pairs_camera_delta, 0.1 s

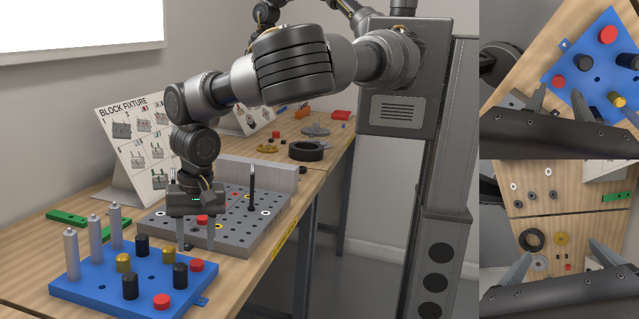R 87 -305 1564, -3 95 32, -97 -10 22, 110. L -87 167 866, -3 95 32, -99 2 -14, 47. Base. Camera 514, 3 -95 -32

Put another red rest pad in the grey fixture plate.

R: position x=+0 y=+0 z=+0 | L: position x=+0 y=+5 z=+1
